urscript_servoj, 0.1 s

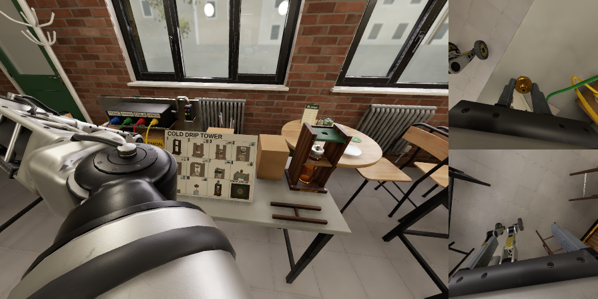R joints -14 120 19 127 115 -76 42, 325 -302 326, 0 0 -100, 0 -100 0, 110. L joints 78 129 -120 89 99 -51 -61, 21 641 93, 0 1 -100, 27 96 0, 33. Torso joints 479. Base. Head 60 35. Camera 83 76 589, 41 71 -58, 87 -50 0
servoj([-0.2405, 2.0868, 0.3384, 2.2159, 2.0137, -1.3250, 0.7391]) # right
rq_move(0) # right
servoj([1.3680, 2.2569, -2.0933, 1.5600, 1.7333, -0.8977, -1.0580]) # left
rq_move(179) # left
set_torso([0.479])
set_base([0.000, 0.000, 0.0000])
set_head([1.0504, 0.6182])

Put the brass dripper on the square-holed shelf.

servoj([-0.2392, 2.0849, 0.3370, 2.2163, 2.0132, -1.3254, 0.7386]) # right
servoj([1.2703, 2.3435, -1.9086, 1.6368, 1.7705, -1.0138, -1.0716]) # left
rq_move(254) # left
set_base([0.000, 0.000, -0.0001])
set_head([1.0488, 0.6184])
